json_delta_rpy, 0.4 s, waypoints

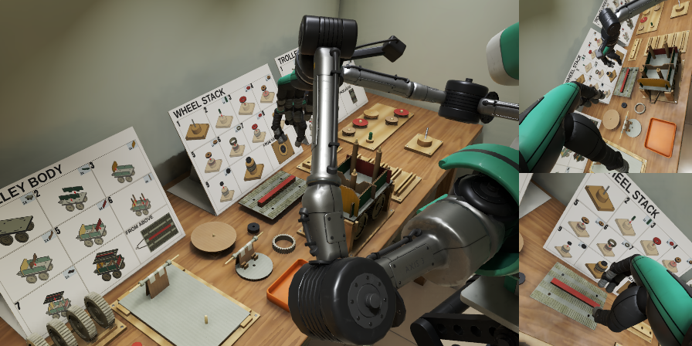R 605 104 194, -7 -2 -100, 96 26 -7, 30, tips 15 24 124, 24 69 126, 6 69 125, -10 40 66, -21 39 60. L 321 311 414, 0 0 -100, -87 50 0, 96, tips 15 12 123, 21 -106 124, 4 -106 125, -13 -107 122, -28 -104 102. Base. Camera -204 829 812, 66 -51 -55, -61 -79 1

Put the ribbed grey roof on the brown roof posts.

{"right": {"position": {"x": 32.8, "y": 9.7, "z": -130.5}, "rotation": {"roll": 0.3, "pitch": -0.6, "yaw": -0.1}, "thumb": {"thumb_x": 0.0, "thumb_y": 0.1, "thumb_z": 0.0}, "middle": {"middle_x": 0.0, "middle_y": -0.5, "middle_z": -0.5}, "ring": {"ring_x": 0.0, "ring_y": 0.1, "ring_z": -0.2}, "little": {"little_x": 0.2, "little_y": -0.1, "little_z": -0.5}}, "left": {"position": {"x": -0.2, "y": -0.8, "z": 0.1}}, "base": {"forward": 0.2, "left": 0.1, "turn_left": 0.0}}
